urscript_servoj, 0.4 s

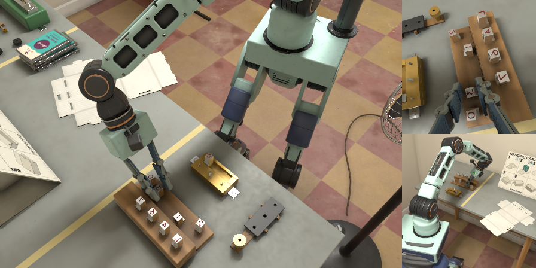R joints 10 50 -22 77 50 69 58, 618 -103 851, 14 47 -87, 95 -30 -1, 27. Torso joints 280. Base. Camera 918 164 1557, -54 -28 -79, -46 89 0
servoj([0.1693, 0.8713, -0.3823, 1.3522, 0.8661, 1.2099, 1.0167])
rq_move(205)
set_torso([0.280])
set_base([0.000, 0.000, 0.0000])

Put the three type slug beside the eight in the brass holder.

servoj([0.1683, 0.8725, -0.3815, 1.3544, 0.8673, 1.2045, 1.0144])
rq_move(255)
